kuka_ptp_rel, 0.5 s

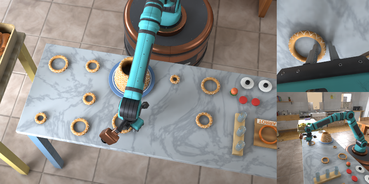R joints -5 31 77 0 72 23, 942 83 15, 0 0 -100, 31 95 0, 30. Camera 1485 315 1620, -41 -15 -90, -33 95 -1

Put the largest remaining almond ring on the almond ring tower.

PTP_REL {A1 -0.05, A2 0.02, A3 -0.10, A4 -0.02, A5 0.15, A6 0.06}
GRIP(17.7)
